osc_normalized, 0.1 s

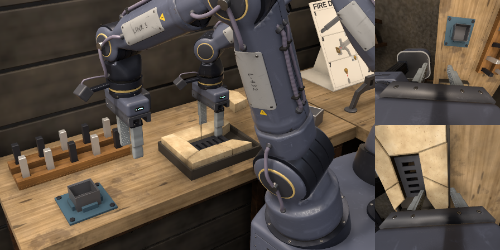R 478 47 46, -1 1 -100, 99 -10 -1, 65. L 350 361 163, 0 0 -100, 100 -10 0, 50. Base. Camera -380 748 644, 71 -52 -47, -60 -80 -3

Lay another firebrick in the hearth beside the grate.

[0.000, 0.002, 0.015, 0.000, 0.000, 0.000, -0.18, 0.000, 0.000, 0.000, 0.000, 0.000, 0.000, 0.09, 0.000, 0.000, 0.000]
